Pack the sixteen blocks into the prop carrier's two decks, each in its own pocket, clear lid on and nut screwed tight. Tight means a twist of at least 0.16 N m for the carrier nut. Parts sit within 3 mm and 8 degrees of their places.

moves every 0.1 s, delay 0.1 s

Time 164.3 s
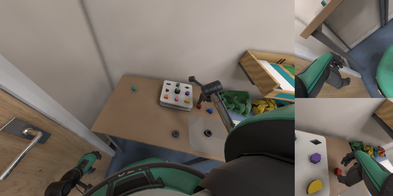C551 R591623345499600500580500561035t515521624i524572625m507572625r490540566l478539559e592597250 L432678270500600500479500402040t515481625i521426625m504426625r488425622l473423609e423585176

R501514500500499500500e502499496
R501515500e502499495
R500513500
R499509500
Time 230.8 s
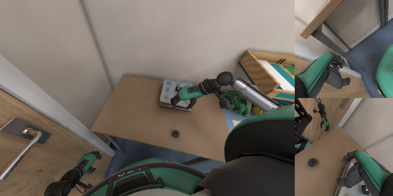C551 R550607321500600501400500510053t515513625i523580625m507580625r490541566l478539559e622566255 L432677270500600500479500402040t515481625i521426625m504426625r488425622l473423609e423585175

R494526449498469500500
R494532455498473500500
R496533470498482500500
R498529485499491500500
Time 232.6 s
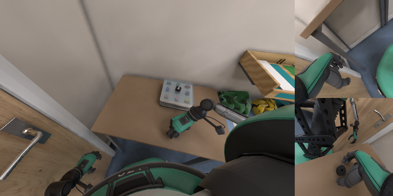C551 R545633299500600499407499463053t515513625i523580625m507580625r490541566l478539559e621568251 L432678270500600500479500402040t515481625i521426625m504426625r488425622l473423609e423585176

R500501500
R500500500
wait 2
Rt500506500i500495500m500495500
R500500500500501500500t500511500i500489500m500489500
Rt500512500i500488500m500488500
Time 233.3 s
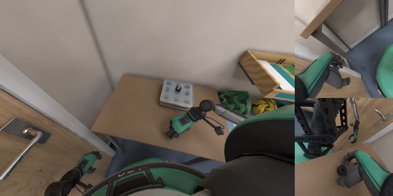C551 R545633299500600499407499463051t515513625i523580625m507579625r490541566l478539559e621568251 L432678270500600500479500402040t515481625i521426625m504426625r488425622l473423609e423585176

R500500500500499500500t500505499i500498500m500498500r500500499
Rt501519495i499492498m499492497r500500498l501500498
Rt503534487i498485495m499484493r500500497
Rt505541482i498478493m499478491r500500497l501500497
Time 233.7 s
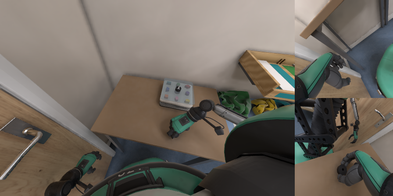C551 R545634299500600499407499463031t515524624i523571625m506571625r490541565l478539559e621568251 L432678270500600500479500402040t515481625i521426625m504426625r488425622l473423609e423585176

Rt504536485i498481494m499479492r500500497
Rt503529490i498484496m500482494r500500497l501500498
R500499500t502526491i498487497m500484495r500500497l501501498
R500498500t502523492i499489497m500487495r500500497l500500498
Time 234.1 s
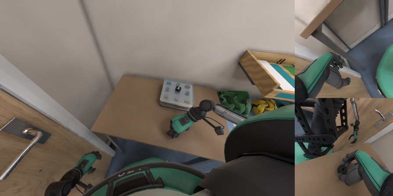C551 R545634299500600499407499463027t515526624i523568625m505570624r490540562l479539556e621568251 L432678270500600500479500402040t515481625i521426625m504426625r488425622l473423609e423585176

R500495500t501518495i499492498m500491497l500500498
R500483502t501513497i499494499m500493498r500501497l500500498
R500469506500501500500t500511498i499495499l500501498
R502459517500503500500t501511498i500496499
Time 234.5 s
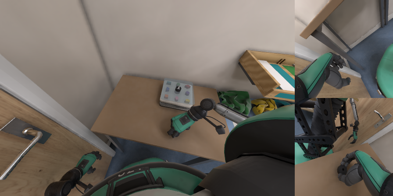C551 R545630299500600499407499463028t515525624i523568625m506570625r491540559l479540553e621567251 L432678270500600500479500402040t515481625i521426625m504426625r488425622l473423609e423585176

R505456529499504500500t501514497i500495499r499501498l500501499
R507460539499506500500t501517495i499493498m500491497l500501499
R508466546500507500500t501520494i499492497m500490496r499501499
R509472550500508500500i499492498r500501499l500501499
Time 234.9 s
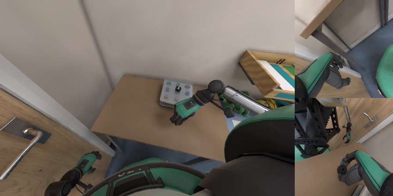C551 R548613310500600499405499468029t515525624i524568625m506570625r490542556l479541552e622564258 L432678270500600500479500402040t515481625i521426625m504426625r488425622l473423609e423585176

R510477552500508499500t501515496i499494498m500491497
R510481554500508500500t502521494i498491498m500488496
R510484555500508500500t503525492i498489497m499486495
R510488556501509500500t503528490i498487497m499485495
